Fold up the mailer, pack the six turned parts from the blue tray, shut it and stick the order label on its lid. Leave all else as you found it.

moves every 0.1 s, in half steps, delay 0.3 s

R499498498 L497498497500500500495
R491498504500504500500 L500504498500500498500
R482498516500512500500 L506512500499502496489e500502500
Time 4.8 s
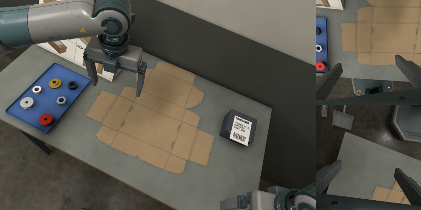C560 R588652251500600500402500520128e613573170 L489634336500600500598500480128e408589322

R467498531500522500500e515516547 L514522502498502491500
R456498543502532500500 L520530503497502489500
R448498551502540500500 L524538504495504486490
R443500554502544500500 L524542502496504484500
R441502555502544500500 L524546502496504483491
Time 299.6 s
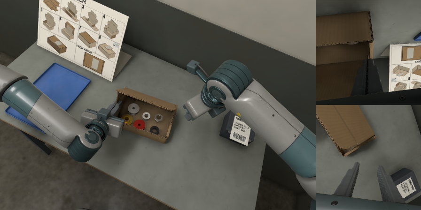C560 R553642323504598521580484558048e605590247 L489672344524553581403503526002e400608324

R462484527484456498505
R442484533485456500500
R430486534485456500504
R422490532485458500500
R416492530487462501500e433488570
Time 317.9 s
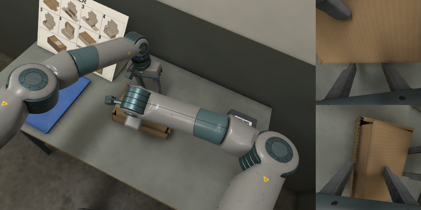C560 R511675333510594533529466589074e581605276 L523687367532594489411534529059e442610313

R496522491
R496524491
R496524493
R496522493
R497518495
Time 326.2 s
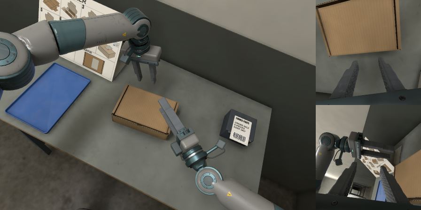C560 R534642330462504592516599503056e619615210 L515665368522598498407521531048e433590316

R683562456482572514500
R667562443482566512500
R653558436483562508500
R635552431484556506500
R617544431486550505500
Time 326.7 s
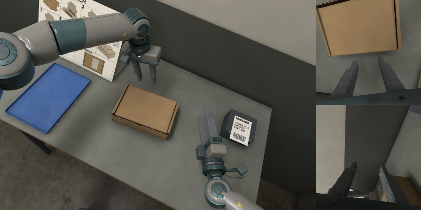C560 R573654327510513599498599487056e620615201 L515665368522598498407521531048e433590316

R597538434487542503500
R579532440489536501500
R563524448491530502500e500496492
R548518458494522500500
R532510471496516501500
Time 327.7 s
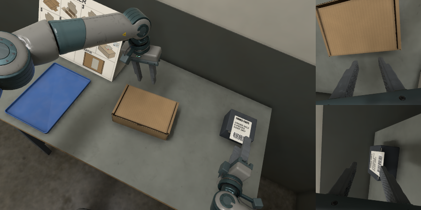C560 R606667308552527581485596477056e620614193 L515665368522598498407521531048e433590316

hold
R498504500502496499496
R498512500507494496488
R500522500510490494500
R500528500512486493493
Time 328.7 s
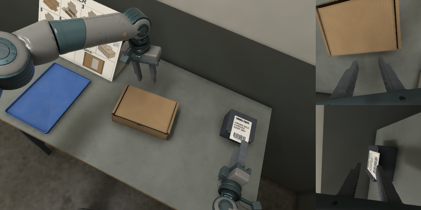C560 R607673308546518587491598484030e620616192 L515665368522598498407521531048e433590316

R507522522510490494497
R509514529e498512531
R512508532
R511502532
R510498525
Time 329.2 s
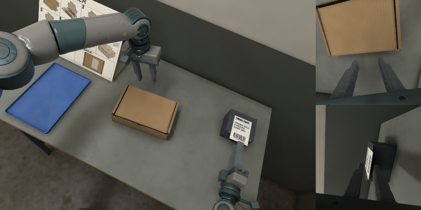C560 R609679312539509592497600491023e619620195 L515665368522598498407521531048e433590316

R506498516
hold
hold
hold
R498496500
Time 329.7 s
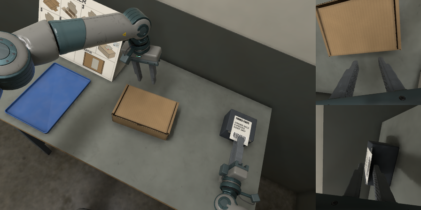C560 R611680317539509592497600492023e619621198 L515665368522598498407521531048e433590316

hold
R498496500502500500491
R500496502
R501494504
R501494504
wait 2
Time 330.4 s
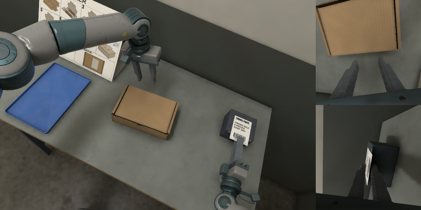C560 R611680317539509592497600492014e619621198 L515665368522598498407521531048e433590316

R498496500500500500493
hold
hold
hold
R499498498500500498495
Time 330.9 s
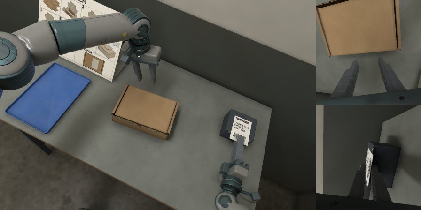C560 R611679318539508592497600492004e619621198 L515665368522598498407521531048e433590316

hold
hold
hold
hold
hold
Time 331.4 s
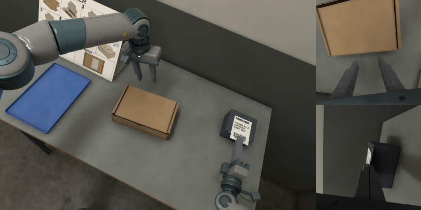C560 R611679318539508592497600492000e619621199 L515665368522598498407521531048e433590316

hold
hold
R499496498
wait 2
R499494498
R499490498
R499486498
R498484500
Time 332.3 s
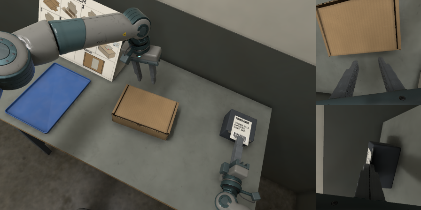C560 R611679318539508592497600492000e619621198 L515665368522598498407521531048e433590316

R498482500
R498480500
R499480498
R497480497
R498480500
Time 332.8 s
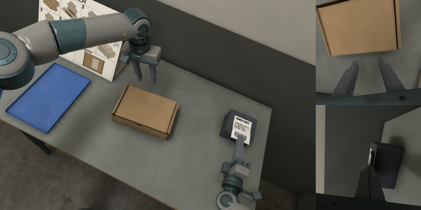C560 R611677318539508592497600492000e619620197 L515665368522598498407521531048e433590316

R500480502
R500480502
R500482500
R498482500
hold
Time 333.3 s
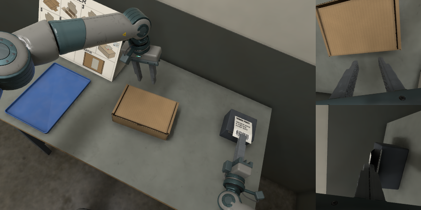C560 R612673318539508592497600492000e620618196 L515665368522598498407521531048e433590316

hold
hold
R498496500
hold
hold
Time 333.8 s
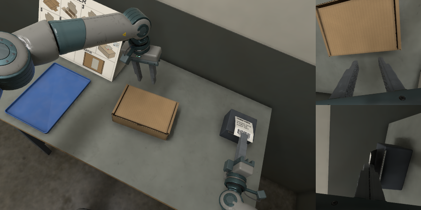C560 R612672319539508592497600492000e620618195 L515665368522598498407521531048e433590316

R496480499
R494462499
R491444496498500501500
R485438494498498501500
R470442496
R448452501
R424464507498498501500
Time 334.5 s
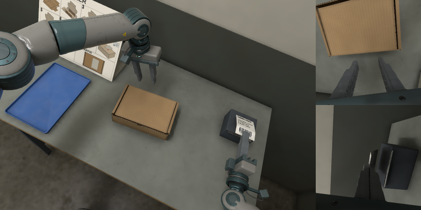C560 R611665318539509592497600491000e620615192 L515665368522598498407521531048e433590316

R406472511e497512551
R393480516
R388486517500498500500
R391490516500498500500e491526584
R398490513498496500500
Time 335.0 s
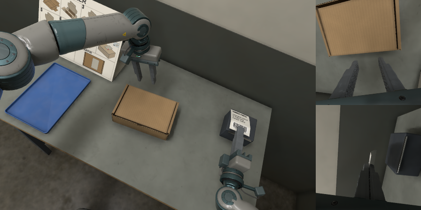C560 R597658320538511592496599490000e620616197 L515665368522598498407521531048e433590316

R402492512
R404496513498496500500
R404496513
R402496512500496502500e471530590
R402494512
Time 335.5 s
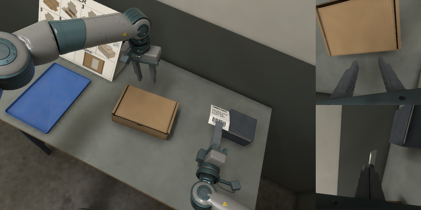C560 R577657323536512593496599489000e617621213 L515665368522598498407521531048e433590316

R404494513498496501500
R405496515
R405496517498496500500
R403498515e449532594
R401500514498496500500
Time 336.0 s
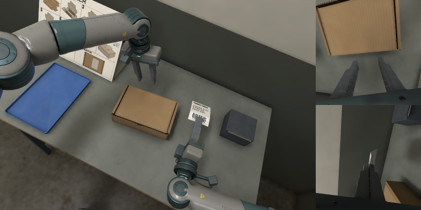C560 R559656326534513593496599488000e611627230 L515665368522598498407521531048e433590316

R402502512
R404502513498496501500
R407502518e433530584
R409504524
R412508531
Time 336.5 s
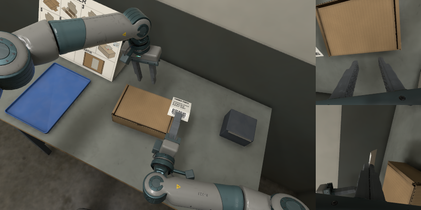C560 R540657329531514594496599486000e600634248 L515665368522598498407521531048e433590316

R417512533
R429512529e435524560
R440508524
R461504515
hold
